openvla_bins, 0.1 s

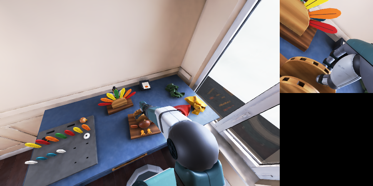R 20 143 796, -1 57 82, -23 -80 55, 11, tips 15 34 125, 21 60 125, 4 59 127. Base. Head 70 50. Camera 855, 0 -64 -77

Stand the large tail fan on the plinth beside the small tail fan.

128 128 128 128 128 128 44 128 126 128 128 130 128 128 130 128 128 128 128 128 128
